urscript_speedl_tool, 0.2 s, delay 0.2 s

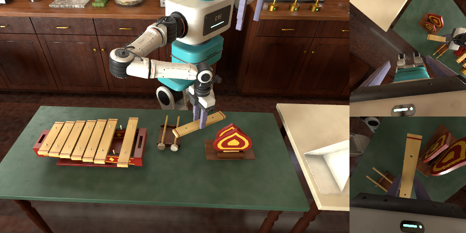R 112 744 772, 1 100 1, 48 0 -88, 41. L 312 391 1016, 0 100 0, -70 0 -72, 128. Base. Camera 871, 0 68 74, 100 0 0

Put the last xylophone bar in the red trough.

speedl(in_tool([-0.260, -0.075, -0.043, 0.00, 0.00, -0.75]), a=5) # right
rq_move(192) # right
speedl(in_tool([0.000, 0.000, 0.000, 0.00, 0.00, 0.00]), a=5) # left
rq_move(0) # left
set_base([0.000, 0.000, 0.00])
